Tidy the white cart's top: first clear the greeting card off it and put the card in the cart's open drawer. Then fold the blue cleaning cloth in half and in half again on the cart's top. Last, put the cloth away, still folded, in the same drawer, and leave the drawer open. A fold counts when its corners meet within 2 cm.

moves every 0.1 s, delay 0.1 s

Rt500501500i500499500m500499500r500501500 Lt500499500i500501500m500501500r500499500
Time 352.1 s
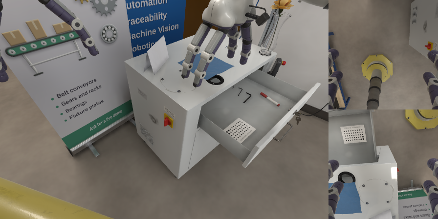C546 R546581383500600500418500443201t529383735i529616735m471616735r471384735e627526302 L417560362500600500582500557202t529617735i529383734m471383734r471617734e330471283

R499500501501499500500t500512500i500488500m500488500r500512500 L500500501t500488500i500512500m500512500r500488500
R497500503501497499500 L500501502502501500500t500488500i500512500m500512500r500488500
R495501507503494498500t500510499i500490499m500490499r500510499 L499503505504503500500t500490500i500511500m500511500r500489500
R491502510505491497500t500506499i500490499m500490499r500510499 L498505508506505500500t500494500i500511500m500511500r500489500
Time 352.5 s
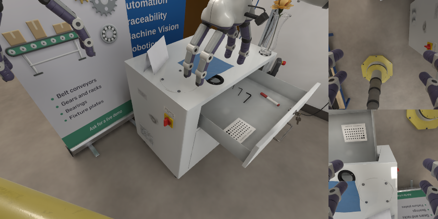C546 R545581384501600501420501441184t529395735i529605735m471605735r471395735e626526302 L417561363500600502583499556184t529605735i529395735m471395735r471605735e330471283

R488502514506488496500t500505500i500489500m500489500r500511500 L498507510508507500500t500495500i500511500m500511500r500489500
R485501517507486496500t500506500i500488500m500488500r500512500 L498509512510508500500t500495500i500511500m500511500r500489500
R485501518509485496500t500508500i500488500m500488500r500512500 L497510515511508500500t500493500i500511500m500511500r500489500
R485502518510485496500t500508500i500488500m500488500r500512500 L496511516512509500500t500492500i500511500m500511500r500489500
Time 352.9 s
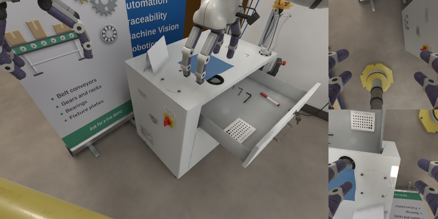C546 R540582391505599510433511427162t529403734i529591735m471591735r471409735e621525304 L417564368500599514589493546163t529598735i529409735m471409735r471591735e327473282

R485502518510485496500t500508500i500488500m500488500r500512500 L497510516512509500500t500492500i500511500m500511500r500489500
R485502518509484495500t500508500i500488500m500488500r500512500 L497510516513510500500t500491500i500511500m500511500r500489500
R485501518509484495500t500509500i500488500m500488500r500512500 L497510516513510500500t500491500i500511500m500511500r500489500
R485502519510485496500t500510500i500488500m500488500r500512500 L496511515513509500500t500491500i500512500m500512500r500488500
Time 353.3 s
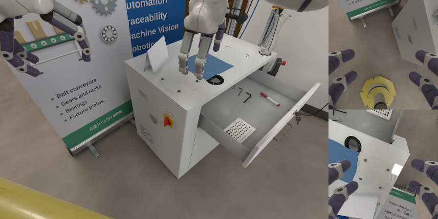C546 R534583399508597523453524415135t529414734i529575734m471575734r471425734e617524305 L415568376503595530594487531138t529586735i529423735m471423735r471577735e320479280

R486501519510485496500t500510500i500488500m500488500r500512500 L496511516513509500500t500491500i500512500m500512500r500488500
R487502518509484496500t500510500i500488500m500488500r500512500 L497511516513510500500t500490500i500512500m500512500r500488500
R486502519510484497500t500510500i500488500m500488500r500512500 L497511516513510499500t500490500i500512500m500512500r500488500
R485503519510484497500t500511500i500495500m500495500r500505500 L497511516513509499500t500491500i500512500m500512500r500488500
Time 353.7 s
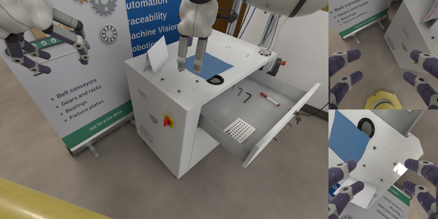C546 R528584408507593537476537410107t529428734i529560734m471560734r471439734e614524306 L414573384508589546598483514110t529573735i529438735m471438735r471563735e312488279

R485502519510484496500t500512500i500496500m500496500r500504500 L497511516513509500500t500489500i500512500m500512500r500488500
R485502519509484496500t500512500 L496511516513510500500t500489500i500512500m500512500r500488500
R486502518509484497500t500502500i500494500m500494500r500506500 L496511516512510500500t500488500i500512500m500512500r500488500
R486502519509484497500t500507499i500484498m500484498r500516498 L496512516512509500500t500488500i500513500m500513500r500488500
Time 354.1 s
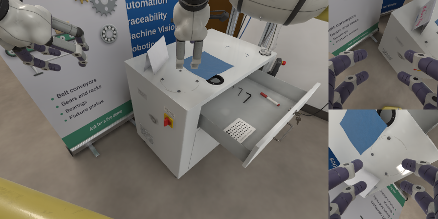C546 R522585417503587549501549413087t529443734i529555734m471555734r471445734e614526307 L413577392516579559598482497081t529560735i529452735m471452735r471548735e302503278

R487503518509485497500t500504499i500496499m500496499r500504499 L497512516512509500500t500488500i500513500m500513500r500487500
R487503519509484497500t500512499i500491498m500491498r500509498 L496512517513509500500t500487500i500513500m500513500r500487500e480551496
R486502519510484496500t500500501i500509501m500509501r500491501 L496512517513509500500t500487500i500506500m500506500r500494500e486533489
R487502519510484496500 L497511517513509500500t500487500i500505500m500505500r500495500e491518485
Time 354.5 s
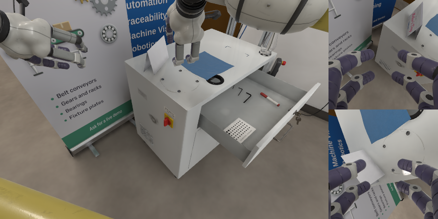C546 R516585426496581559524558422068t529450733i529545733m471545733r471455733e615529307 L412582400526568569597484480049t529543735i529468735m471468735r471532735e293524278

R487502519509484497500 L497510516513509500500t500497499e493514485
R487503520509484497500 L496512517513509500500t500495498i500511497m500511497r500489497e494512486
R487504520509484497500 L495513517512509500500t500494500i500501500m500501500r500499500e496506487
R488503519509484497500 L495512516512509500500t500493499i500507498m500507498r500493498
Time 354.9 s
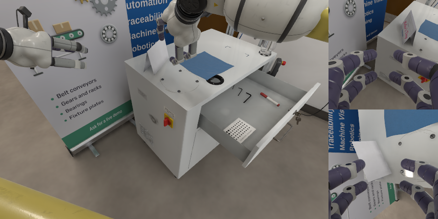C546 R509587434486574566545564438082t529446735i529554734m471554734r471446734e615533308 L412586408536555575593489464032t529534734i529475733m471475733r471525733e289531272

R488503519509484497500 L497510516512508500500t500488497i500513495m500513495r500486495
R487506520509484497500 L500511517511508500500t500499501i500496501m500496501r500504501
R487509521510484497500 L508509516510506500500
R487510520510484497500 L516506515508504500500t500505502
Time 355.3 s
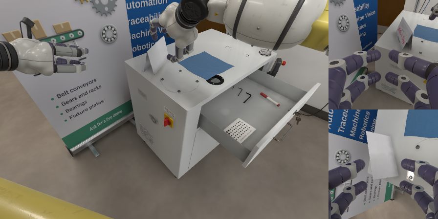C546 R503588443474567569563566459082t529446735i529554734m471554734r471446734e615538309 L412590415546542578587497451021t529526734i529478733m471478733r471522733e288534270

R488510519509484497500 L525503513506502499500r500504501
R488510520509484497500 L533500514505500499500
R487512521509484497500 L539498513504498499500
R488512521509484497500 L541497512503497498500
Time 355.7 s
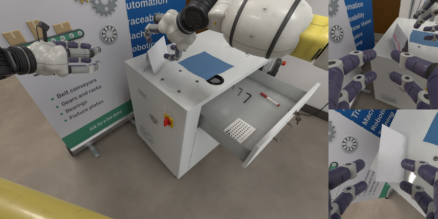C546 R497592452462562569574565483082t529446735i529554734m471554734r471446734e614545311 L424590421549535580585500448031t529529735i529472735m471472735r471528735e288551281

R490510519509486498500 L537497510
R491508517508488499500 L531497508502498499500
R493506513506491499500 L523498506502499499500e515538524
R496504509505494499500 L515499504502499499500e510525515
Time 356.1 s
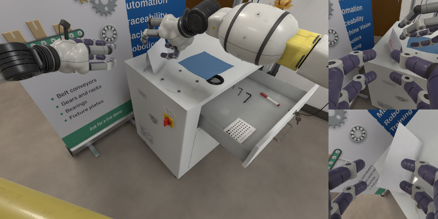C546 R492596459450557566579561506082t529446735i529554734m471554734r471446734e609554313 L438589425547533582587500451032t529529735i529472735m471472735r471529735e295575298

R497501504 L508500502e506513508
L504499500501500499500
L501500500
hold
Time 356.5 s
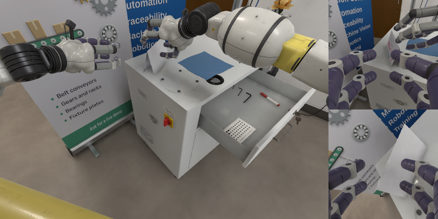C546 R491597461448555566579561511082t529446735i529554734m471554734r471446734e608557314 L441589426546531583587500451032t529529735i529472735m471472735r471529735e299582303

R500501501
R500503502
R498507502500499500500
R497514505
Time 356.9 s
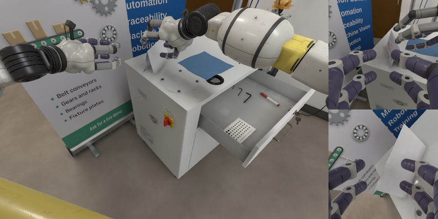C546 R491598462448555566579561511082t529446735i529554734m471554734r471446734e608558314 L441589426547531583587500451032t529529735i529472735m471472735r471529735e299582303

R497521508
R497525509
R496526509500499500500
R497522507
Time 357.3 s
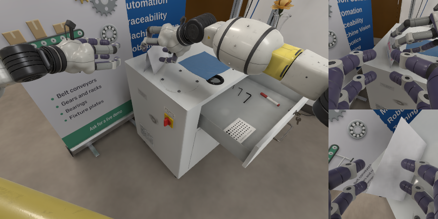C546 R489607465447555565579561512082t529446735i529554734m471554734r471446734e604563315 L441589426546531583587500451032t529529735i529472735m471472735r471529735e299582303

R498516506
R499508503
R500502501
R500500500
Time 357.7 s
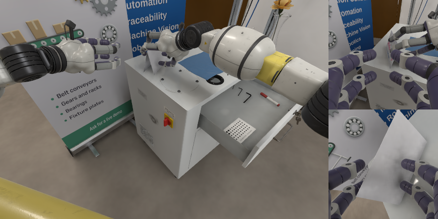C546 R488613467447555564578561513082t529446735i529554734m471554734r471446734e600568315 L441589426546531583587500451032t529529735i529472735m471472735r471529735e299582303

hold
Rt500501500i500499500m500499500r500501500
Rt500505500i500495500m500495500r500505500
hold
Rt500505500i500495500m500495500r500505500
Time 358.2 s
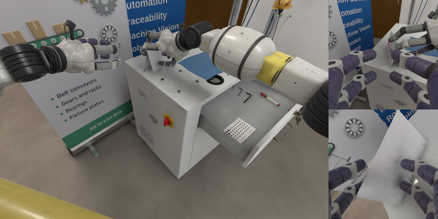C546 R488613467447555565579561513076t529449735i529551734m471551734r471449734e600568315 L441589426547531583587500451032t529529735i529472735m471472735r471529735e299582303

Rt500505500i500495500m500495500r500505500
Rt500505500i500495500m500495500r500505500
Rt500505500i500495500m500495500r500505500
Rt500505500i500495500m500495500r500505500
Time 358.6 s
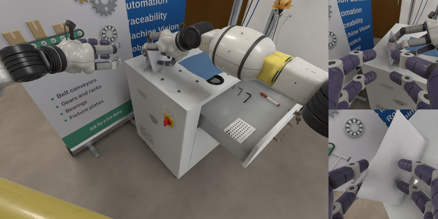C546 R488613467447555565579561513064t529455735i529546734m471545734r471454734e600568315 L441589426547531583587500451032t529529735i529472735m471472735r471529735e299582303

Rt500505500i500496500m500496500r500504500
Rt500505500i500496500m500496500r500504500
Rt500505500i500496500m500496500r500504500
Rt500505500i500496500m500496500r500504500
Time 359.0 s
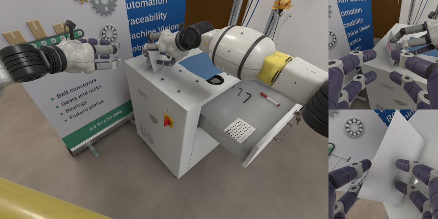C546 R488613467447555565579561513052t529462735i529540734m471540734r471459734e600568315 L441589426547531583587500451032t529529735i529472735m471472735r471529735e299582303

Rt500505500i500496500m500496500r500504500
Rt500505500i500496500m500496500r500504500
Rt500505500i500496500m500496500r500504500
Rt500505500i500496500m500496500r500504500
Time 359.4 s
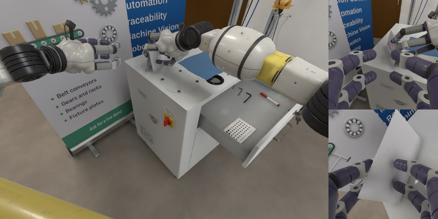C546 R488613467447555565579561513041t529469735i529535734m471536734r471464734e600568315 L441589426547531583587500451032t529529735i529472735m471472735r471529735e299582303

Rt500505500i500496500m500496500r500504500
Rt500505500i500496500m500496500r500504500
Rt500505500i500496500m500496500r500504500
Rt500505500i500496500m500496500r500504500
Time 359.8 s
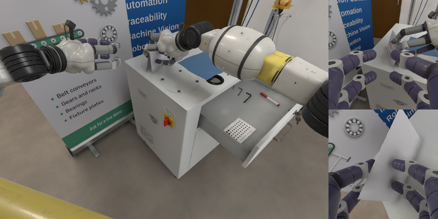C546 R488613467447555565579561513029t529475735i529530734m471531734r471469734e600568315 L441589426547531583587500451032t529529735i529472735m471472735r471529735e299582303

Rt500505500i500496500m500496500r500504500
Rt500505500i500496500m500496500r500504500
Rt500505500i500496500m500496500r500504500
Rt500505500i500496500m500496500r500504500
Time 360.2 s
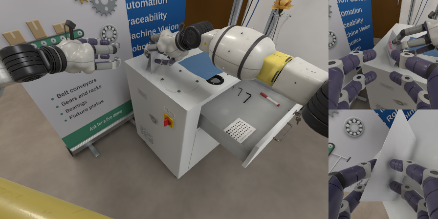C546 R488613467447555565579561513018t529482735i529526734m471527734r471474734e600568315 L441589426547531583587500451032t529529735i529472735m471472735r471529735e299582303

Rt500505500i500496500m500495500r500504500
Rt500505500i500496500m500495500r500504500
Rt500505500i500496500m500495500r500504500
Rt500504500i500496500m500495500r500504500
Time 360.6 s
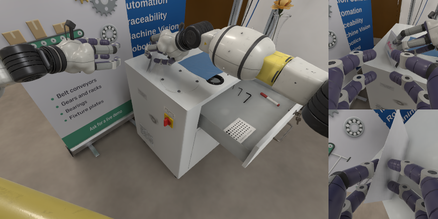C546 R488613467447555565579561513007t529488735i529521734m471521734r471478734e600568315 L441589426547531583587500451032t529529735i529472735m471472735r471529735e299582303

Ri500495500m500495500r500504500
Ri500495500m500495500r500504500
Ri500495500m500495500r500504500
Ri500500499m500495500r500504500
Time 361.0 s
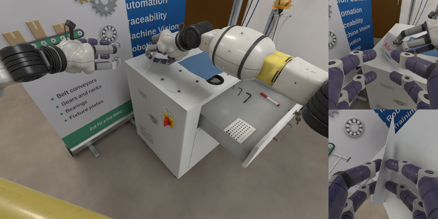C546 R488613467447555565579561513001t529491735i529517735m471515735r471483734e600568315 L441589426547531583587500451032t529529735i529472735m471472735r471529735e299582303

Ri500501500m500495500r500505500
Rm500496500r500505500
Rt500502499i500498499m500498499r500501499
Rt500504498i500494498m500495497r500504498
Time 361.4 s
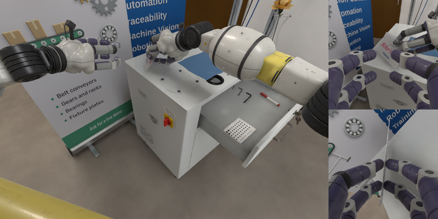C546 R488613467447555565579561513001t529491735i529518735m471512735r471487735e600568315 L441589426547531583587500451032t529529735i529472735m471472735r471529735e299582303

Rt500507497i500490496m500491495r500508496
Rt500507497i500490496m500490495r500510495
Rr500510496
Rm500491496
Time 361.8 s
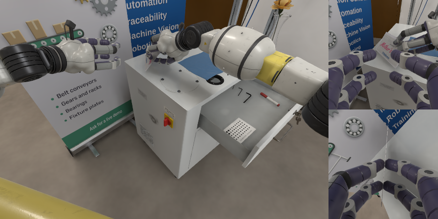C546 R488613467447555565579561513000t529493734i529515734m471510734r471488733e600568315 L441589426547531583587500451032t529529735i529472735m471472735r471529735e299582303

Rr500509497
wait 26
R500496500
R500489500
R500479500
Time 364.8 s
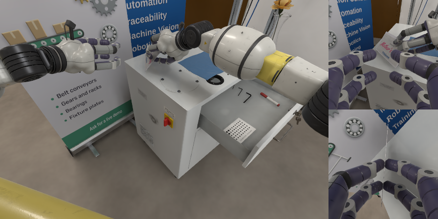C546 R488612467447555565579561513000t529493734i529515734m471510734r471488734e600568315 L441589426547531583587500451032t529529735i529472735m471472735r471529735e299582303

R500469500i500490496m500492497
R500470500500500500500
R500476500
R499487500
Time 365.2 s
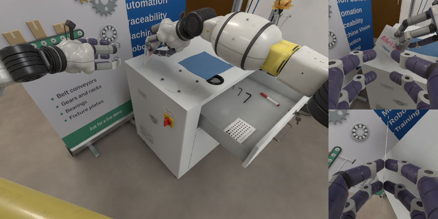C546 R488600467447555565579561513000t529493734i529515734m471511734r471488734e600562316 L441589426547531583587500451032t529529735i529472735m471472735r471529735e299582303

hold
R500500500
hold
hold
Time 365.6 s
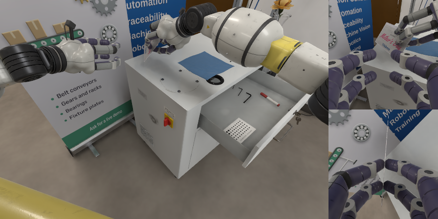C546 R488598467447555565579561513000t529493734i529515734m471511734r471488734e599560316 L441589426547531583587500451032t529529735i529472735m471472735r471529735e299582303

hold
R505500498500501500500
R512499495499502499500
R522497491499504497500
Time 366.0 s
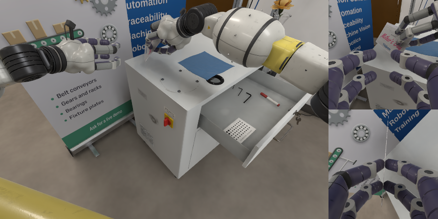C546 R490598466448555565579560512000t529493734i529515734m471511734r471488734e601560315 L441589426547531583587500451032t529529735i529472735m471472735r471529735e299582303

R531496487498506496500
R540496483496507495500e532474491
R546495482496509494500
R549494481495509494500
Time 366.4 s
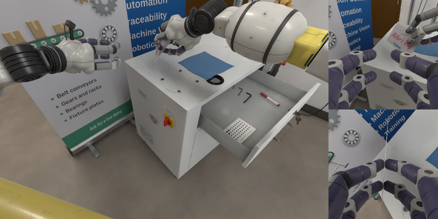C546 R505597460459559569583556502000t529493734i529515734m471511734r471488734e613552312 L441589425547531583587500451032t529529735i529472735m471472735r471529735e299582303

R548496480494509493500
R549496481494509493500
R548496481494509493500
R548497481494510493500
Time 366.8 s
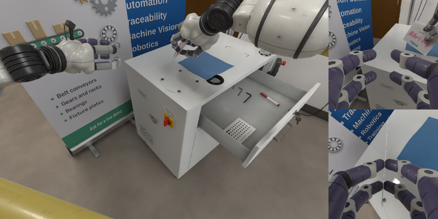C546 R526595451474565571586549487000t529493734i529515734m471511734r471488734e627542306 L441589426547531583587500451032t529529735i529472735m471472735r471529735e298582303

R548498481495510493500
R549500481495510493500e517480487
R550501481494510493500e515480487
R550503481494510493500e514484488
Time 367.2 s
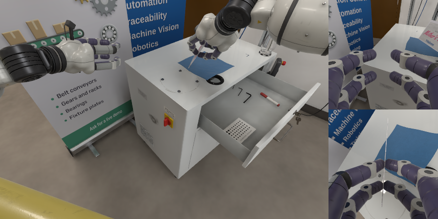C546 R548594443490570570587540472000t529493734i529515734m471511734r471488734e637534300 L441589426547531583587500451032t529529735i529472735m471472735r471529735e298582303

R549504481494510493500e512485489
R548504481494510493500
R549503481494511493500
R548503481495511493500
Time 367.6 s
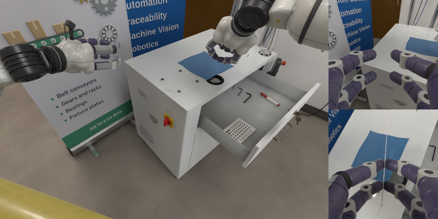C546 R569596434506574567585531458000t529493734i529515734m471511734r471488734e645528293 L441589426547531583587500451032t529529735i529472735m471472735r471529735e299582303

R549503482495511492500
R549503482495511493500
R549504481494511493500e506489491
R549504482494511493500e505489492
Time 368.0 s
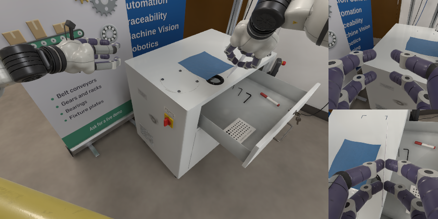C546 R591597425522576561580521444000t529493734i529515734m471511734r471488734e651525288 L441589426547531583587500451032t529529735i529472735m471472735r471529735e299582303

R549503482495511493500e505492493
R549504481495511493500e505493493
R549505481495511493500
R546505483495510493500
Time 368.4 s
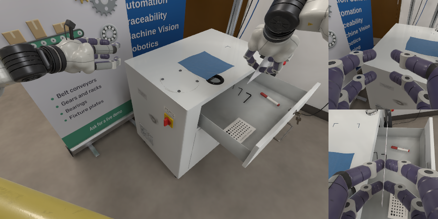C546 R613599416537577552572511432000t529493734i529515734m471511734r471488734e656521283 L441589426547531583587500451032t529529735i529472735m471472735r471529735e299582303

R543509484495510493500
R536518487496509494500
R526528491497506496500
R515540494498504497500
